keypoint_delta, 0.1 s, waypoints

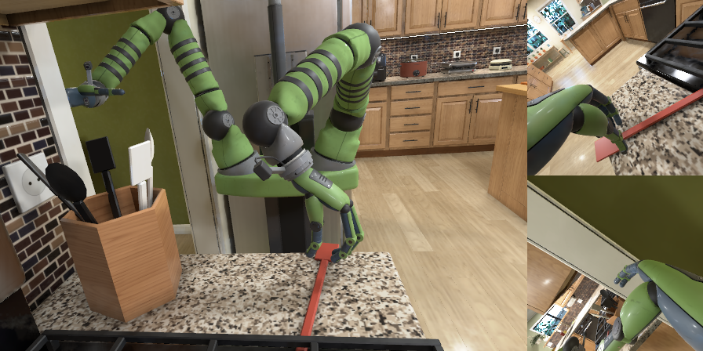R -425 49 823, 79 5 -61, -61 2 -79, 118, tips 15 -28 141, 23 110 144, 6 110 144. L 76 336 505, -6 100 2, -94 -7 32, 30, tips 15 -18 147, 23 -64 144, 6 -64 143. Camera 370, -3 34 94, 100 9 0

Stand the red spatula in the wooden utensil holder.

R501500501499500499499500499 L500502499505500498496500501t500496500i500502499m500501500
